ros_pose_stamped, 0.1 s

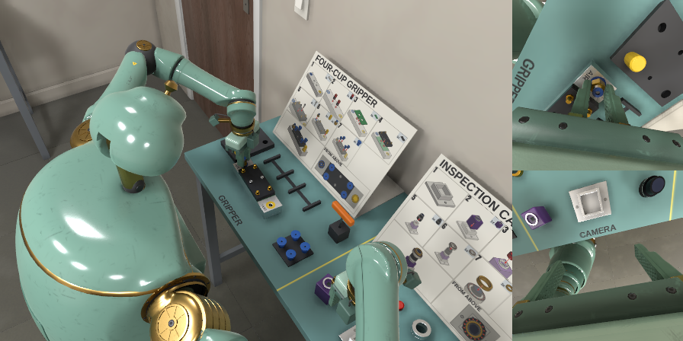R 375 -333 996, -1 0 -100, 0 -100 0, 110. L 473 280 852, 1 0 -100, 88 47 1, 22. Base. Camera 30 -563 1828, 34 59 -73, 87 -50 0
right_pose: {position: {x: 0.3754, y: -0.3332, z: 0.9959}, orientation: {x: -1.000, y: 0.000, z: 0.007, w: 0.001}}
right_gripper: {position: 0.1100}
left_pose: {position: {x: 0.4725, y: 0.2801, z: 0.8522}, orientation: {x: 0.515, y: 0.857, z: 0.001, w: 0.003}}
left_gripper: {position: 0.0216}
base: {forward: 0.0000, left: 0.0000, turn_left: 0.000}

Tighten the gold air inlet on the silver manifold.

right_pose: {position: {x: 0.3753, y: -0.3333, z: 0.9960}, orientation: {x: -1.000, y: 0.000, z: 0.007, w: 0.001}}
left_pose: {position: {x: 0.4728, y: 0.2815, z: 0.8527}, orientation: {x: 0.719, y: 0.695, z: 0.005, w: 0.003}}
left_gripper: {position: 0.0000}
base: {forward: 0.0000, left: 0.0001, turn_left: 0.000}
